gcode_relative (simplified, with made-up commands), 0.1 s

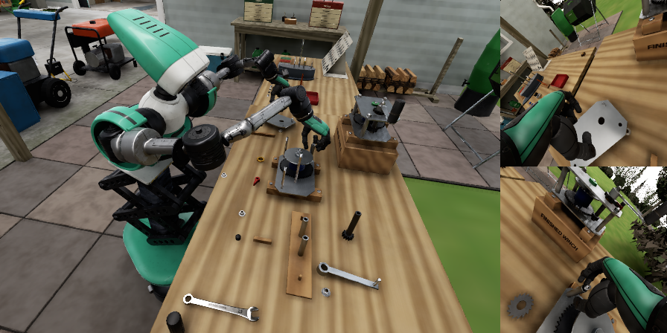R 633 113 950, 0 0 -100, 94 34 0, 28, tips 15 25 124, 24 68 125, 6 68 126, -10 41 64, -22 39 56. L 432 382 969, 0 0 -100, -49 -87 0, 25, tips 17 -19 106, 16 -75 107, 6 -44 75, -10 -40 66, -22 -39 60. Base. Camera 662 -687 1447, -24 74 -62, 93 35 5

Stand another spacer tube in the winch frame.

T1 G91 G1 X0.0 Y0.0 Z0.0 A0.0 B0.0 C0.0 S28.1
T2 G91 G1 X0.0 Y0.0 Z0.0 A0.0 B0.0 C0.0 S24.9
